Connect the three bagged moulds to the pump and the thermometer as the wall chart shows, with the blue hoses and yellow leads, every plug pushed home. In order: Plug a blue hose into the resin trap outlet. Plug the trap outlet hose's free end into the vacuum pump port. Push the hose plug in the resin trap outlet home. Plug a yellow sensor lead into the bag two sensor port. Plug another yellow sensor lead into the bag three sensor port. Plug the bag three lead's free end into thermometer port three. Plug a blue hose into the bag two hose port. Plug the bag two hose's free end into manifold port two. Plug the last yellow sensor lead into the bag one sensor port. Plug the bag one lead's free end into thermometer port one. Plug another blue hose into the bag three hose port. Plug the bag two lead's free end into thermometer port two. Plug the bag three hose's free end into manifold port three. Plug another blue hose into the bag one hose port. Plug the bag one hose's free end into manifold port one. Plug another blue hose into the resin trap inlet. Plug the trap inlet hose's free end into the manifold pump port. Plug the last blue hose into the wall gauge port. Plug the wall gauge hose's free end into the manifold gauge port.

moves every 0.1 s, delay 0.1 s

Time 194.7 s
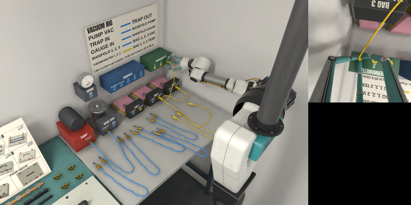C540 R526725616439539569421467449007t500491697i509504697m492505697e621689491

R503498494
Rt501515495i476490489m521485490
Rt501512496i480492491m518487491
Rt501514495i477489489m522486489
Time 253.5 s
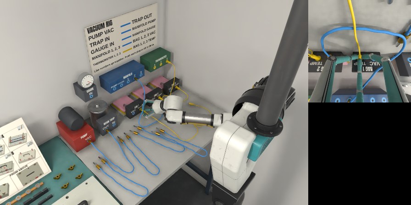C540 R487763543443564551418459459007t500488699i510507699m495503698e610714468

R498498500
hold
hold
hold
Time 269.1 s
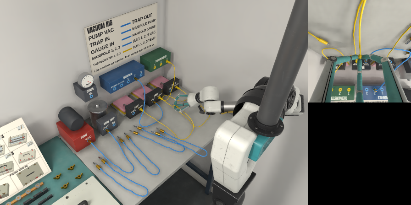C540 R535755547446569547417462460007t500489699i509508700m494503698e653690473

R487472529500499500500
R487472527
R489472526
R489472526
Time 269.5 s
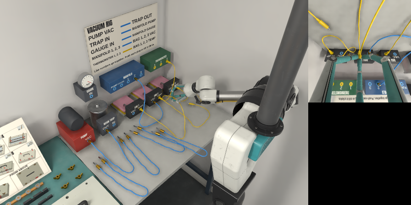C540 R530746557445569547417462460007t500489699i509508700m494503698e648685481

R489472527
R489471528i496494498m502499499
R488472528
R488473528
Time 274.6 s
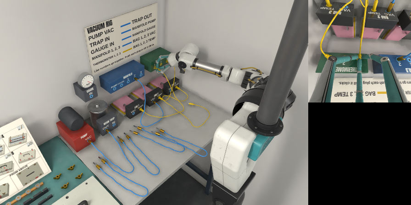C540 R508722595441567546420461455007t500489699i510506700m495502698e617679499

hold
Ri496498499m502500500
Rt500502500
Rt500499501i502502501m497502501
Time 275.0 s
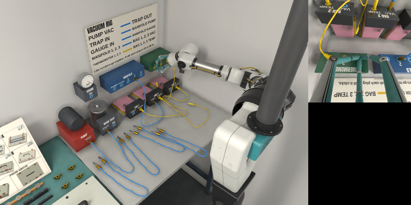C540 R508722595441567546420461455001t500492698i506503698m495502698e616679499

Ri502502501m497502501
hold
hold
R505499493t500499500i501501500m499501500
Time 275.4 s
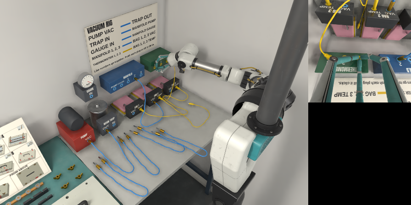C540 R508722595441567546420461455005t500491699i507505699m492504699e616679499

R511500487500500499500t500497500i503501500m498502500
R518503479499500499500
R522506475499501499500t500497500i503501500m498501500
R524510472499501499500
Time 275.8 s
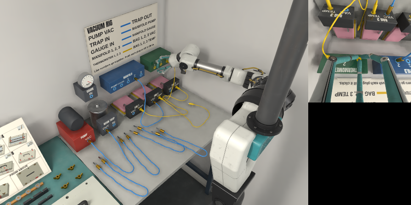C540 R511722593442567546419461455010t500488699i510506699m490506699e621679498

R523514471499501499500m498501500
R521518470499500499500i501501500
R520524469498500498500t500498500i501501500m498501500
R517530470
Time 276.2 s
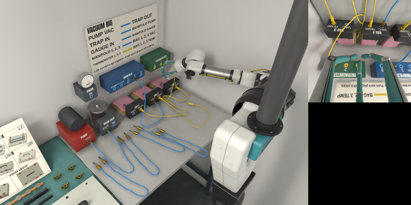C540 R518727584443568546418462457014t500487699i512507699m488507699e631679494

R516534472499501498500i502501500m498501500
R513538475499501499500
R511539479499501499500e506517485
R507539486e500519487
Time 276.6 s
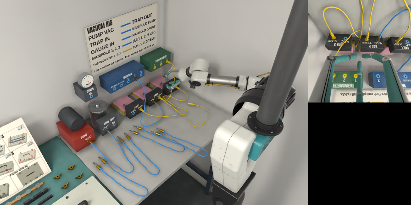C540 R524738575445570545417463458018t500485699i514508699m486508699e638681490

R505539491499500499500e496519489
R503537494
R502533496
R501527497
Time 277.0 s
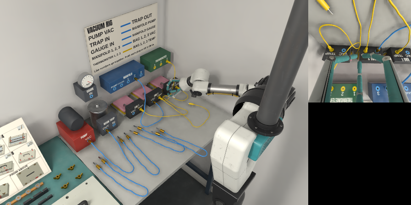C540 R526751572446571545417463458019t500485699i514508699m486508699e638687486

R501520498
R500511498
hold
hold
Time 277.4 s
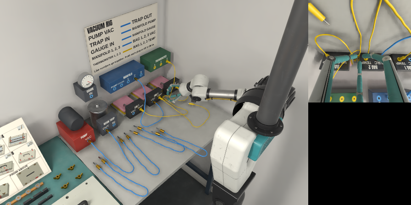C540 R526759571446571545417463459019t500485699i514508699m486508699e636691484

R500499498
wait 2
R500500498500501500500
R500502499
R499505499
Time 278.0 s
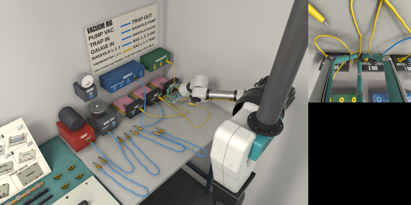C540 R526760571446571545417463459019t500485699i514508699m486508699e635691484

R499507499
R498509499
R499510498500501499500
R498510498
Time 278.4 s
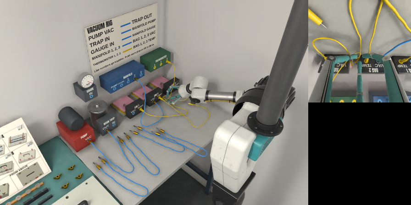C540 R526763571446571545417463459019t500485699i514508699m486508699e634693483

R498510498
R498509498
R499508499
R499506499
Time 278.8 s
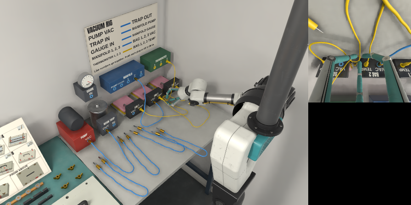C540 R525766571447572545416463460019t500485699i514508699m486508699e632695482

R499504499t500502500i498499500m502499500
R499502499t500501500
R500501499t500505499i493496498m507496498
R500501499t500504500i497498500m503498500
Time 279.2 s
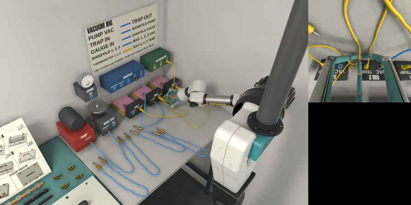C540 R525769572447572545416463460016t500486699i512507699m487507699e631696482

R500501498i498498501m503499501
Rt500503501i499499501m502499501
R500500498499501500500t500503501i497498501m503498501
Rt500504500i496498500m504497500
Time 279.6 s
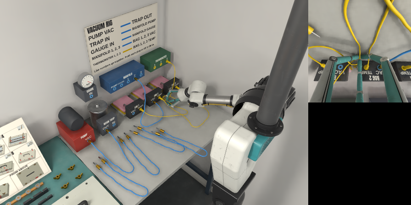C540 R525769572447572545416463460006t500491699i508505699m492505699e631696482

Rt500505500i496497500m505497500
R500500499500500500500t500506500i495497500m506497500
Ri495496499m506496499
Rt500502499i498498499m507495498
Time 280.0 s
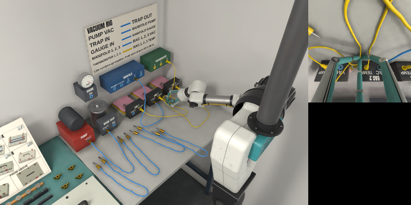C540 R525769572447572545416463461001t500494700i507505701m494504701e630696482

Rt500508497i492494496m509494496
Rt500512495i486491494m514491493
Rm514491493
Ri486491494
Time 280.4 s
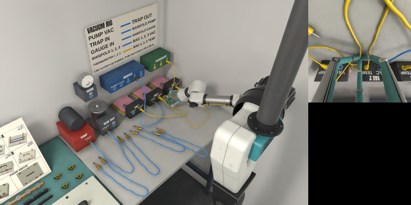C540 R525769572447572545416463461000t500495700i506505700m495503701e630696482

hold
hold
R500494499
R500488499
R501480499
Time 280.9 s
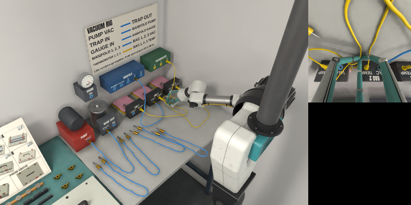C540 R525769572447572545416463461000t500495700i506504700m495503701e630696482

R501474500t500509497i490493496m511494495
R502470500t500507498i492494497m509495496
R503467501
R502466502
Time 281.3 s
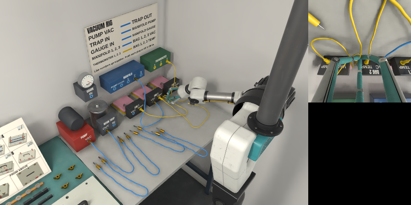C540 R526762572447572545416463461000t500495700i506504700m495503701e633693483

R502465502
R502466503
R502466504
R502466504
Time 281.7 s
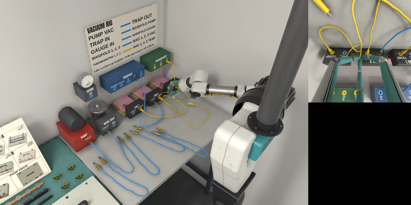C540 R526752573447572545416463461000t500495700i506504701m496503701e636687486

R501465503
R501465503
R499466502
R499467502
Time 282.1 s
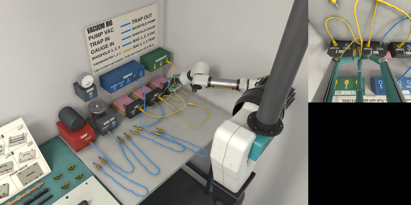C540 R527741575447572545416463461000t500495700i506504701m496503701e638681489

R498467501
R498466502
R497465502
R497466501
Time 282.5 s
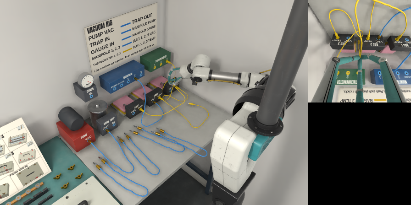C540 R526730576447572545416463461000t500495700i506504701m496503701e639676492

R496465501
R497466501
R496466502
R497469502
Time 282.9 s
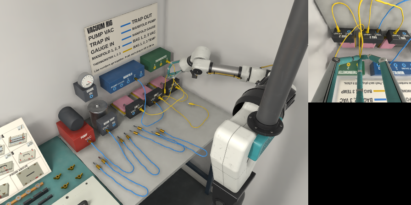C540 R525720577447572545416463461000t500495700i506504701m496503701e639672494

R497472502
R497478501
R498483500
hold
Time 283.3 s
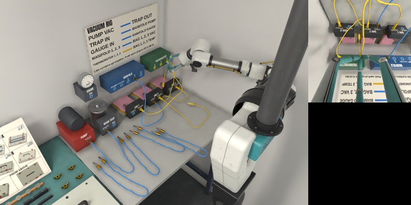C540 R524711578447572545416463461000t500495700i506504701m496503701e638669496

hold
R500497498
hold
hold
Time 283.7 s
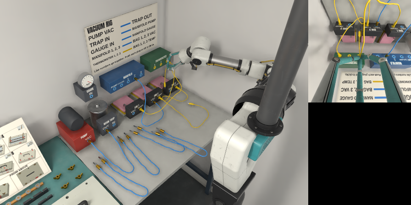C540 R524709579447572545416463461000t500495700i506504701m496503701e638668497

hold
hold
hold
hold
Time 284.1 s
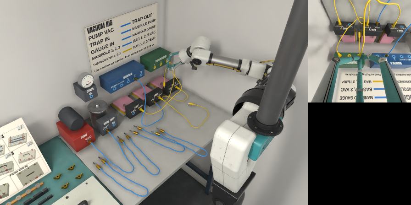C540 R524708579447572545416463461000t500495700i506504701m496503701e638668497

hold
hold
hold
Re497508498
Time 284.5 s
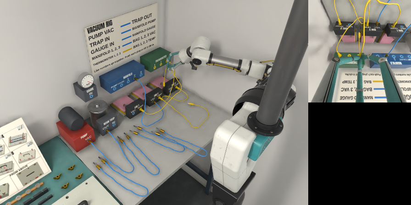C540 R524708579447572545416463461000t500495700i506504701m496503701e638668497

R499498498e492521494
Re486533490
Re482540487
Re478542486
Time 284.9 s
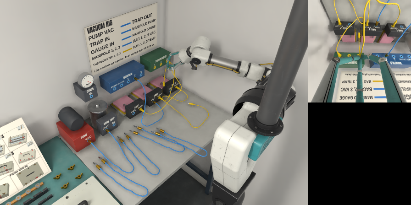C540 R524708579447572545416463461000t500495700i506504701m496503701e636673495

Re474543484
Re470542483
Re465540482
Re465536483
